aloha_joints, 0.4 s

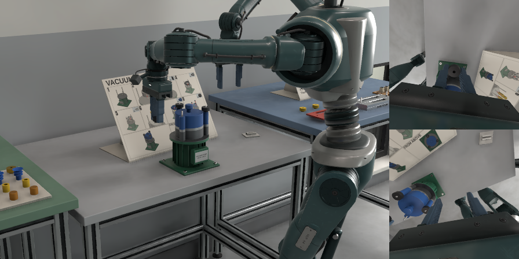R joints 132 25 -130 120 -62 58 115, 363 -102 258, 0 -1 -100, -67 -75 1, 60. L joints 94 33 -102 88 -87 80 110, 510 153 191, 1 1 -100, 82 -57 0, 27. Torso joints 460. Base. Camera -211 1540 655, 37 -87 -31, -92 -39 0
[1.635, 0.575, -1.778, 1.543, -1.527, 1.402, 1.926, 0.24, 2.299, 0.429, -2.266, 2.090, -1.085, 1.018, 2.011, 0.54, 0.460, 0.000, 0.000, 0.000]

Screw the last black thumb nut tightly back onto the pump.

[1.741, 0.535, -1.743, 1.720, -1.438, 1.469, 2.406, 0.00, 2.290, 0.727, -2.219, 2.244, -1.224, 1.180, 1.724, 1.00, 0.460, 0.000, 0.000, 0.000]
